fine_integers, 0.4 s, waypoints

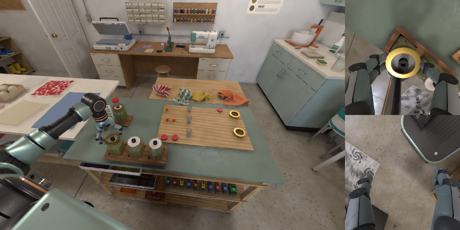R 51 -300 640, -18 -4 -98, 61 78 -15, 126, tips 0 -75 146, 12 74 147, -12 74 147. L 415 488 1008, 0 0 -100, 75 -66 0, 64, tips 0 43 145, 12 -37 146, -12 -39 147. Base. Camera 128 32 1588, 67 26 -69, 37 -93 0
5111,-29983,63963,-9834,-28168,1506,12610,0,-7493,14556,1152,7373,14670,-1152,7373,14670,41484,48827,100788,-28614,-12954,-32,6443,0,4349,14521,1151,-3717,14645,-1152,-3893,14656,0,0,0

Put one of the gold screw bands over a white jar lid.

5109,-29985,63961,-9837,-28174,1506,12610,0,-7487,14560,1151,7360,14675,-1152,7360,14675,41529,48771,100459,-28618,-12942,-38,4986,0,1244,13822,1152,-1313,14143,-1151,-1190,14055,-3,1,1
